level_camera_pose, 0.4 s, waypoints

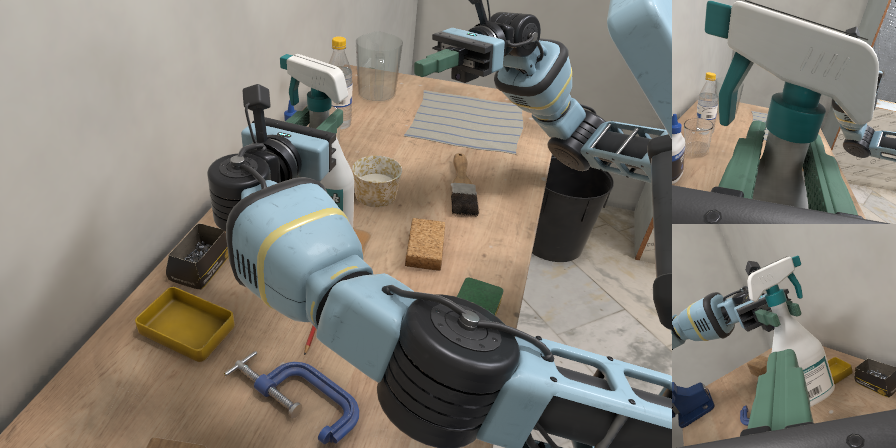R 136 375 859, -79 2 -61, -61 11 79, 0. L -17 392 735, 43 1 90, 90 -1 -43, 30. Camera 1594, 0 62 78, 100 0 0
R534594465421502439439511579000 L496598434543501590590499457030

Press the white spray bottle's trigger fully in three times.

R516596459423500436436500577000 L516601435564501577577499436001
